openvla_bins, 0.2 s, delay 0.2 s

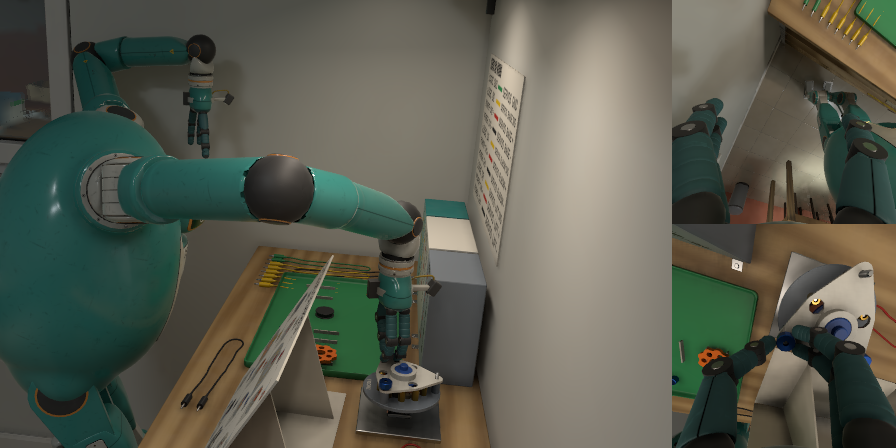R 91 219 1251, -6 95 31, 24 31 -92, 17, tips 0 -18 145, 12 17 147, -12 16 147. L -340 -197 1788, -7 95 31, 34 32 -88, 126, tips 0 75 145, 12 -74 147, -12 -74 147. Base. Camera 691, 7 -95 -31

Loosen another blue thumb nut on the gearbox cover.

128 128 128 122 211 155 46 128 129 128 128 128 128 128 128 128 128 128 128 128 128 128 255 128 128 128 128 128 128 128 128 128 128 128 128
